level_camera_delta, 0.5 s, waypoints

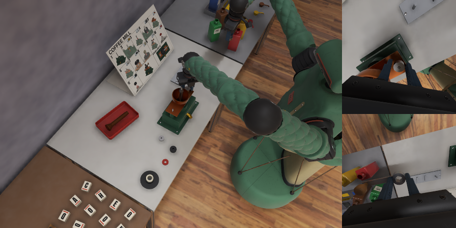R 358 1143 1160, 0 100 0, -51 0 -86, 33. L 136 1244 885, 0 100 0, 97 0 25, 36. Camera 1384, 4 86 51, 100 -4 0

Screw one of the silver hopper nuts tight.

R500499500500500500467 L499500500500500500464
